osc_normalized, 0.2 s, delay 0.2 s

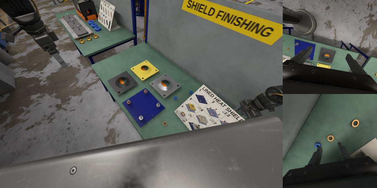R 254 -739 90, 0 0 -100, -98 17 0, 51. L 577 301 463, 0 0 -100, 86 50 0, 110. Base. Head -10 58. Camera 118 -13 776, 52 -9 -85, -17 -98 0

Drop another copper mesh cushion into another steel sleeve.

[0.000, 0.000, 0.000, 0.000, 0.000, 0.000, 0.08, 0.000, 0.000, 0.000, 0.000, 0.000, 0.000, -1.00, 0.000, 0.000, 0.000, 0.000, 0.000]
